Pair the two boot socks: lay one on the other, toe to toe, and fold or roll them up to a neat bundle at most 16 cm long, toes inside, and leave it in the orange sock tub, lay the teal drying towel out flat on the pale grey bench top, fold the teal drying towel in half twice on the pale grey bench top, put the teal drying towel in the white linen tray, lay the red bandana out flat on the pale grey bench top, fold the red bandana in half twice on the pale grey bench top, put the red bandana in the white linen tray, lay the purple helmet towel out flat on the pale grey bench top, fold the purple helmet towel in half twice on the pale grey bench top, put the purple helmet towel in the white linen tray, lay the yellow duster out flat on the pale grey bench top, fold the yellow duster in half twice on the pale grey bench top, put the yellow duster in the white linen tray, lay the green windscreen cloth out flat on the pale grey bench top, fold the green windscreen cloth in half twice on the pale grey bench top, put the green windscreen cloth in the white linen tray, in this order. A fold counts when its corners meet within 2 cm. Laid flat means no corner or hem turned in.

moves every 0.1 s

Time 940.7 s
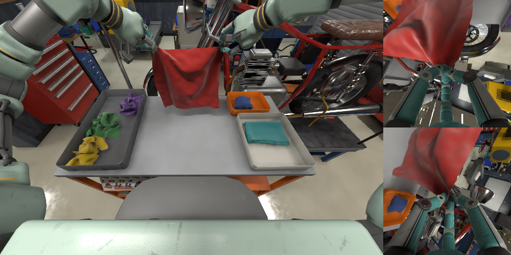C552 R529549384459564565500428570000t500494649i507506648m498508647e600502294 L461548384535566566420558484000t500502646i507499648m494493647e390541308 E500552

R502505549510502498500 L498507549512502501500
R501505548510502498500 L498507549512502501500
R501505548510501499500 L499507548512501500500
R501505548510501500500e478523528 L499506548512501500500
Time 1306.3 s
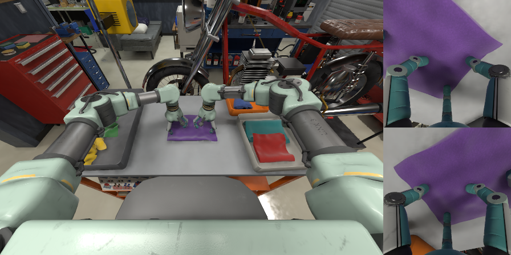C552 R519647366500600501441499581082t500451646i543525647m458525647e569561324 L474649367500600501455500411082t500549647i542476646m458476646e422573321 E500552

R507486498499478500500i499500500m500500499 Li501499500
R507490498499476500500
R507493498500475500500
R506495498500475500500e504501499
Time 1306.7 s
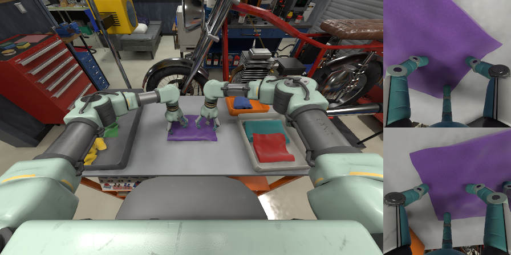C552 R521643366499600500423499563082t500451646i542525647m458525647e572560323 L474649367499600501455500411082t500549647i543476646m458475646e422573321 E500552

R506495498500475500500
R505495498500475500500 Lm500500501
R505496498500475500500 Li500499501
R504496498500475500500
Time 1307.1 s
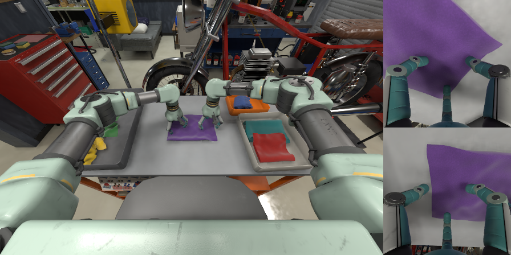C552 R523642366499600500408499539082t500451646i542525647m458525647e574560323 L474648367499600501455500411082t500549647i543475646m458475647e422573321 E500552

R503497498500475500500
R503497498500475500500
R502498498500475500500
R502497498500475500500
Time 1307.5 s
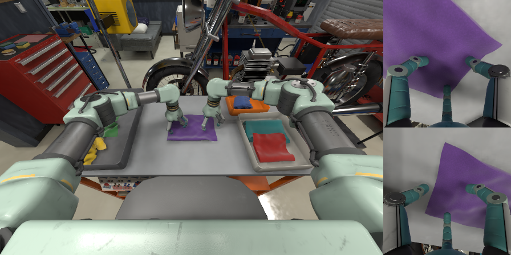C552 R524641366499600500401499512082t500451646i542525647m458525647e575561322 L474648367499600501455501411081t500548647i542476647m458476647e422573321 E500552

R501498499500475500500
R500498499501475500500
R499499500501475500500 Lm500500499
R499500500500475500500
